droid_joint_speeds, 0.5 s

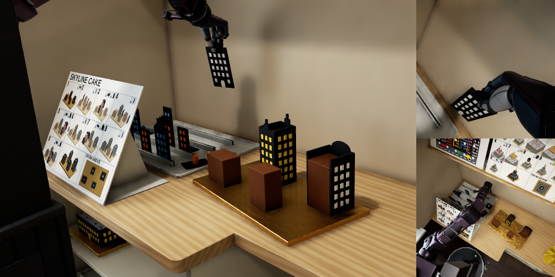R joints 47 139 -108 85 -125 5 -96, -29 -741 313, 3 -26 -97, 13 -96 26, 0, tips 13 33 105, 20 46 105, 5 45 105, -9 34 50, -18 34 45. Torso joints 772. Base. Camera -943 265 486, 66 -68 -31, -73 -68 -8

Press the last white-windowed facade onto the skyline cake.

[0.01, 0.03, 0.01, 0.03, -0.01, 0.01, -0.01, 1.00, 0.000, 0.000, 0.000, 0.000, 0.000, 0.000, 0.000, 0.000, 0.000, 0.000, 0.000, 0.000, 0.000, 0.000, 0.000, 0.000, -0.066, 0.055, -0.204]
